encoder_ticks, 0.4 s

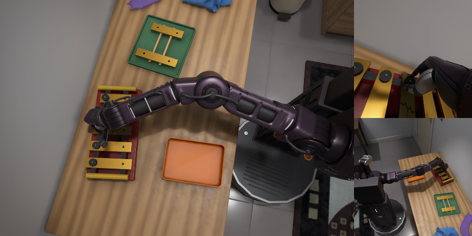R joints 14 106 -45 52 96 -46 61, 258 -781 86, 19 -2 -98, -8 -100 0, 11, tips 14 22 104, 12 55 105, 6 37 56, -8 34 50, -17 34 46. Torso joints 481. Base. Camera 315 -458 892, -23 -10 -97, -37 93 -1
2206,3258,1532,2640,3140,1530,2743,11,14,22,104,12,55,105,6,37,56,-8,34,50,-17,34,46,481,0,0,2048

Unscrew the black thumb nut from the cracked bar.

2319,3210,1553,2581,3192,1527,1995,0,14,37,100,14,41,100,6,38,53,-8,35,47,-17,33,44,481,0,0,2048
